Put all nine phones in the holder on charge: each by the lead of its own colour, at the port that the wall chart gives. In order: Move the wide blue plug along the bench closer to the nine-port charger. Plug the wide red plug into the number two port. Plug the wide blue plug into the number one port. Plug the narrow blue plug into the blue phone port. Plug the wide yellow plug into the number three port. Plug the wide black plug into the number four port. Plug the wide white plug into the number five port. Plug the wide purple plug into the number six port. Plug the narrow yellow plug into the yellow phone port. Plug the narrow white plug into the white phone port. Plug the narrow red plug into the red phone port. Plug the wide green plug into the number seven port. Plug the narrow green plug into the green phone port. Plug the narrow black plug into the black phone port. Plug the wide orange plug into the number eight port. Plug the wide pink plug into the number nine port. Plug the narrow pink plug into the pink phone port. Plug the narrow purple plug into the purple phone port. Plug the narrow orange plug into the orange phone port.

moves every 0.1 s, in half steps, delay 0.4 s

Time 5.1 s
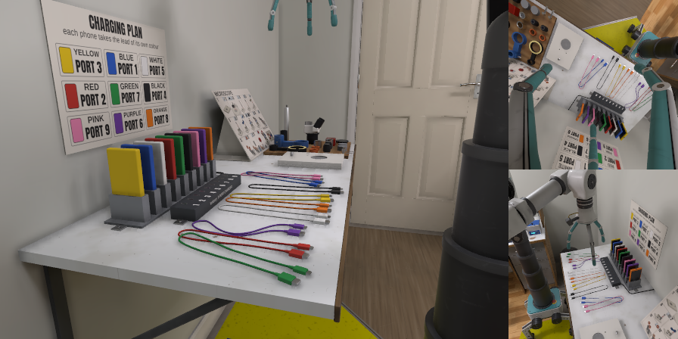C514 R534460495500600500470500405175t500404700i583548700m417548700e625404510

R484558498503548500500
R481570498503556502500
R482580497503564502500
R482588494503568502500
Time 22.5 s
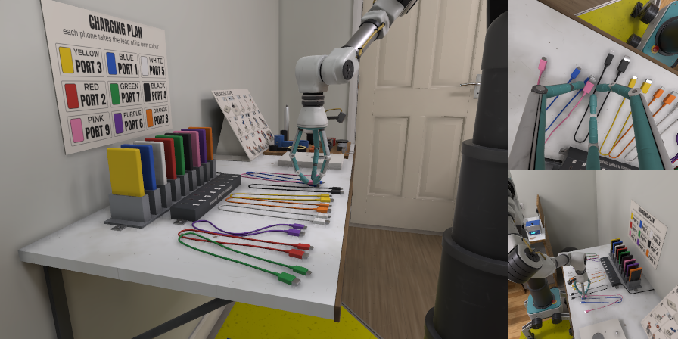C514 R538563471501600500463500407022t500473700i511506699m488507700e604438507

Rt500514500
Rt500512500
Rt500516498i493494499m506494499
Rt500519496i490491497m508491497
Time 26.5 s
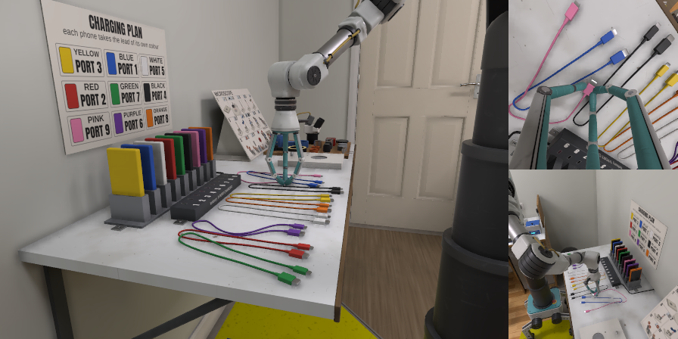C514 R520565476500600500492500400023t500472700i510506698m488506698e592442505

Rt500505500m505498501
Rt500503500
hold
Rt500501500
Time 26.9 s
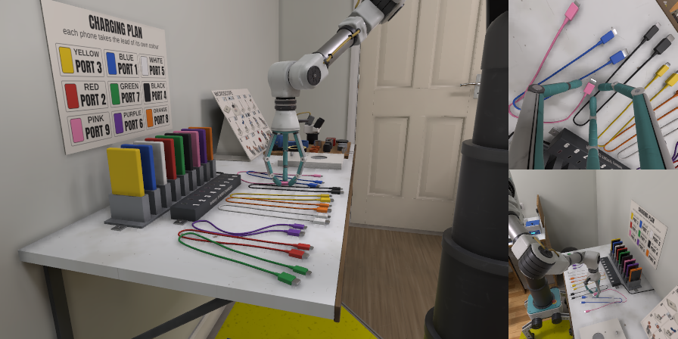C514 R520565476500600500492500400027t500471700i513507699m486508699e592442505

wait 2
R503484500
R506466502500502500500
R521460516500504500500
R542470531500508500500
R564488545500512500500
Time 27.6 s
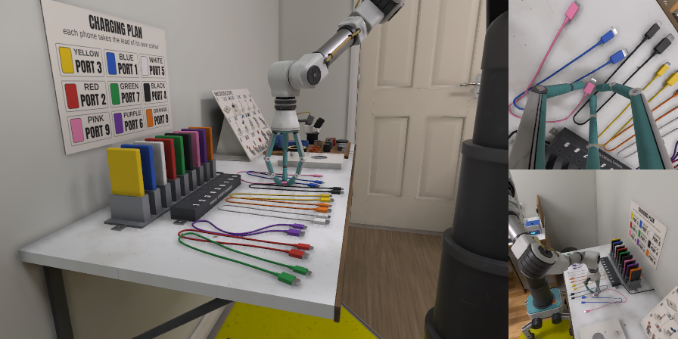C514 R520565476500600500492500400024t500473700i512507699m487507700e593442505

R576502555500516500500
R583510559500518500500
R582512561500518500500
R582512561500516500500
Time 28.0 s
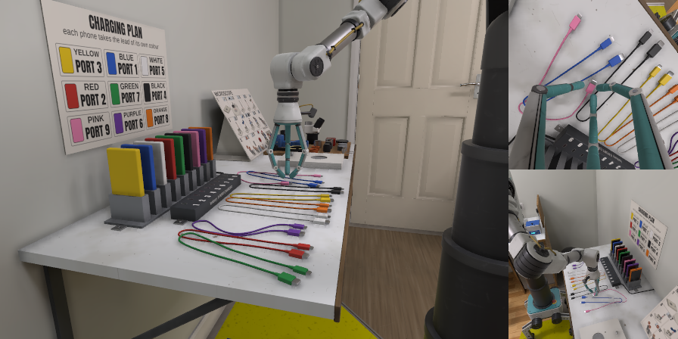C514 R526559481500600500488500401023t500473700i512507699m489507700e599436508

R578510556500516500500
R556508539
hold
hold
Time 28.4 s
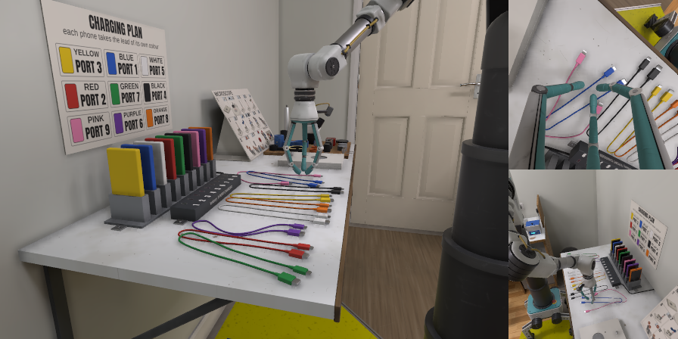C514 R538560490500600500478500402023t500473700i512507699m489507700e610430509

hold
hold
R503508500
R503518500
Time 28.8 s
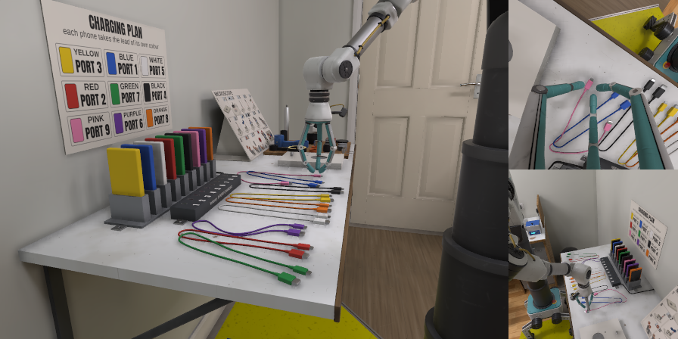C514 R546562496500600500473500404023t500473700i512507699m489507700e614427510

R503524500
R501524498
R501518498
hold
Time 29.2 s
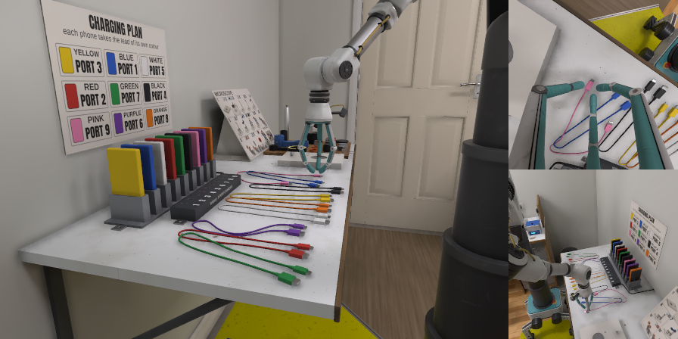C514 R546563496500600500473500404023t500473700i512507699m489507700e614428509

hold
hold
Rt500513500i491495499
Rm512492498
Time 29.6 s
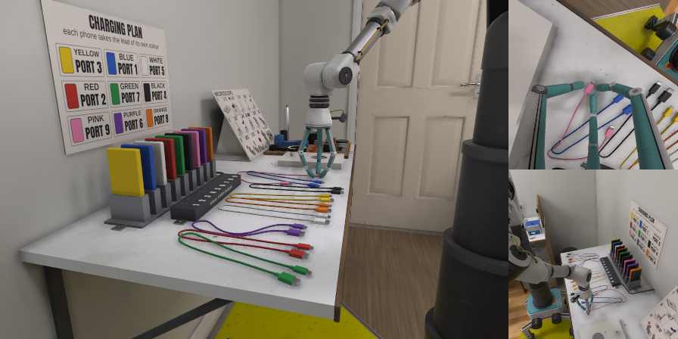C514 R546566496500600500473500404023t500473700i512507699m489507699e612430509

Rt500512500m514491497
Rt500513499i495496498
Rt500515498i493495497
Rt500518496i495496498
Rt500521494i492494497
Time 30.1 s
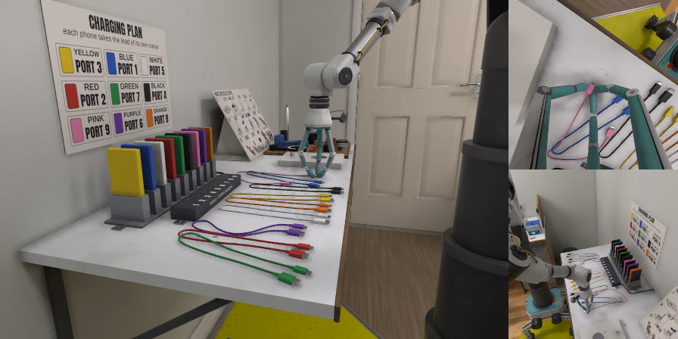C514 R546566496500600500473500404008t500482700i505504699m494504699e613430509

Rt500523492i490491495
Ri487486493
Rt500519492i485482491
hold
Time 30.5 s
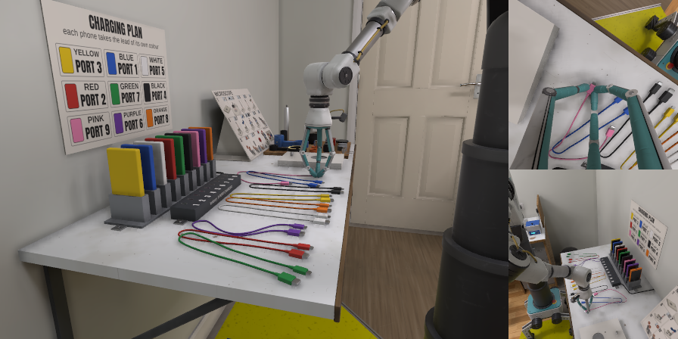C514 R546565497500600501473501404006t500486701i506505699m496506700e613430509

hold
hold
R501498496
R501490496
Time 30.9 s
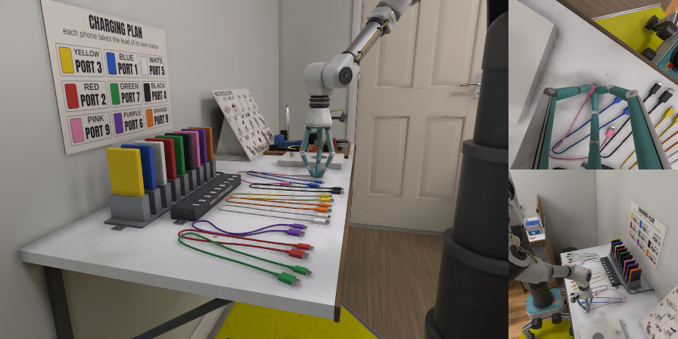C514 R546565496500600500473500404006t500488700i505506699m496507700e613430509

R500482493500502500500
R498478486500506500500t500499500i497492497
R491474468500512500500t500498501i495488495e493490502
R487472448500520500500i493485493
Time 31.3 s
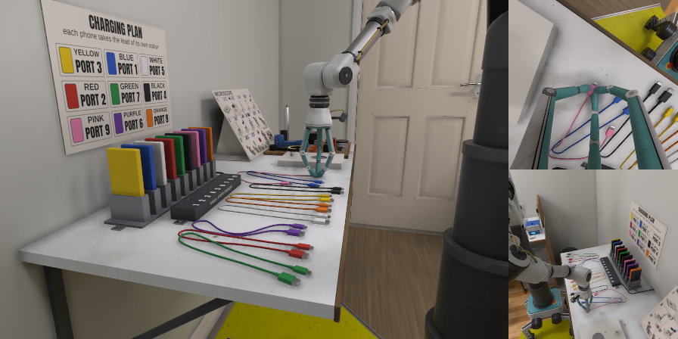C514 R546565496500600500473500404005t500489700i505506699m496507700e613429509

R486474435500524500500t500505500i489486493
R494480428500526500500t500512498i486488492
R506488432500524500500t500520495i482491492
R518498436500522500500
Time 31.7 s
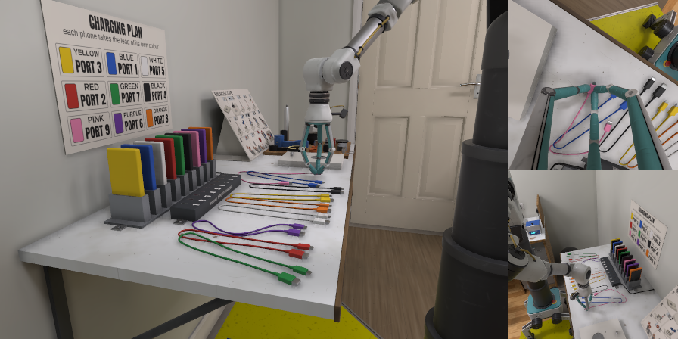C514 R546561493500600500469500405005t500483701i506502699m497503699e613427510

R530508443500518500500t500508497i496500500
R538514449500516500500t500509495i495497499
R543518452500514500500t500509494i493494497
R541516456499512502500t500511494i495495498
